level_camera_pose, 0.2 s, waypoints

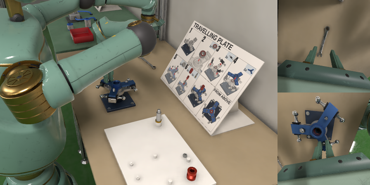R -124 558 932, 0 100 1, -77 1 -63, 12. L 44 546 1247, 0 100 -1, -86 0 -52, 44. Base. Camera 640, 0 56 83, 100 0 0
R469640483500600501423501437012 L511637562500600499414500448044 B500500500

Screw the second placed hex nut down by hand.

R469639483500600501407500464009
